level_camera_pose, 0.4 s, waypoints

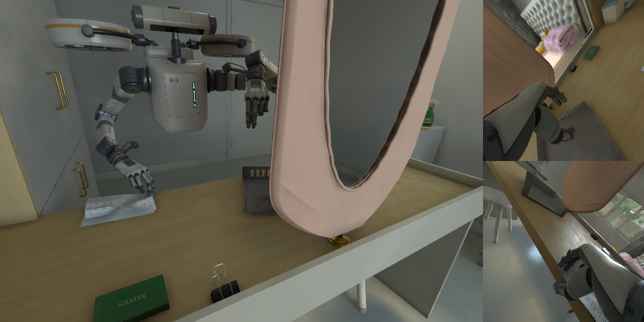R -359 428 777, 26 96 -10, 85 -27 -45, 31, tips 15 24 125, 23 70 126, 6 70 126, -10 40 66, -22 39 59. L 34 154 764, 0 100 -1, 0 1 100, 54, tips 15 -12 124, 24 -82 126, 6 -82 125, -10 -40 66, -21 -39 59. Camera 438, 1 36 93, 100 -2 0
R410607444526596490585473455031t500500500i500500500m500500500r500500500l500500500 L508538441500600499500501600054t500500500i500500500m500500500r500500500l500500500

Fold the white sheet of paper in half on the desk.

R410602444526596490585473455031m500500499 L508538441500600499500501600053
